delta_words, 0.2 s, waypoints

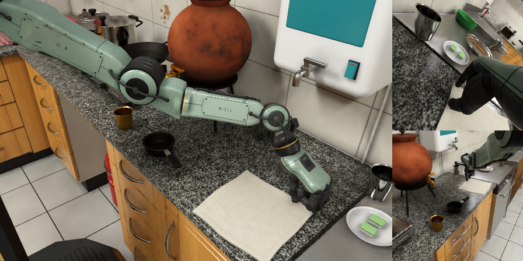R 297 659 643, 0 100 0, 72 0 -70, 20, tips 19 28 149, 20 83 150, 8 52 90, -13 49 80. Camera 679, 0 55 83, 100 0 0

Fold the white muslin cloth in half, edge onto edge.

R left 3 down 5 away 2 tipaway 0 close 13t501511500i501490500m500500500r500500500
